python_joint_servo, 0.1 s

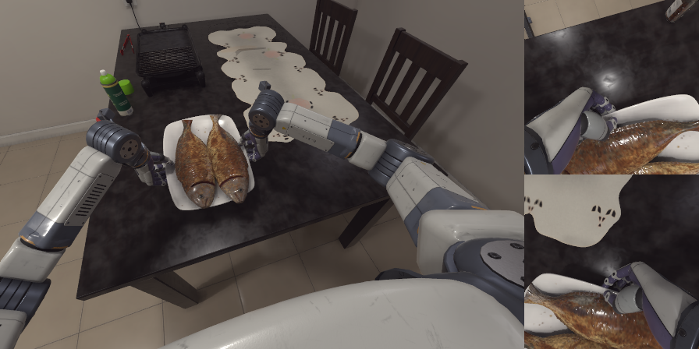R joints 56 35 -59 97 -128 83 -20, 628 -122 79, 45 65 -61, -2 -68 -74, 0, tips 21 47 121, 30 59 126, 5 59 126, -13 59 122, -26 61 110. L joints 47 27 -45 98 42 -93 152, 620 104 82, 43 -66 -62, 0 -69 73, 0, tips 16 -47 120, 22 -59 125, 3 -59 125, -13 -59 122, -29 -60 110. Torso joints 630. Camera 125 -24 574, 58 -20 -79, -32 -95 0
right.servo_j([0.976, 0.614, -1.032, 1.684, -2.237, 1.454, -0.357])
right.gripper.move(0.000)
right.move_thumb(0.021, 0.047, 0.121)
right.move_index(0.030, 0.059, 0.126)
right.move_middle(0.005, 0.059, 0.126)
right.move_ring(-0.013, 0.059, 0.122)
right.move_little(-0.026, 0.061, 0.110)
left.servo_j([0.812, 0.472, -0.784, 1.704, 0.732, -1.621, 2.656])
left.gripper.move(0.000)
left.move_thumb(0.016, -0.047, 0.120)
left.move_index(0.022, -0.059, 0.125)
left.move_middle(0.003, -0.059, 0.125)
left.move_ring(-0.013, -0.059, 0.122)
left.move_little(-0.029, -0.060, 0.110)
torso.move(0.630)

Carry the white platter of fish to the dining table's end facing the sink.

right.servo_j([0.913, 0.710, -1.019, 1.852, -2.236, 1.457, -0.297])
right.move_thumb(0.020, 0.072, 0.107)
right.move_index(0.020, 0.038, 0.117)
right.move_middle(0.005, 0.048, 0.120)
right.move_ring(-0.012, 0.053, 0.120)
right.move_little(-0.027, 0.058, 0.109)
left.servo_j([0.754, 0.477, -0.805, 1.840, 0.712, -1.666, 2.749])
left.move_thumb(0.014, -0.066, 0.110)
left.move_index(0.020, -0.039, 0.117)
left.move_middle(0.004, -0.046, 0.119)
left.move_ring(-0.012, -0.052, 0.120)
left.move_little(-0.026, -0.053, 0.108)
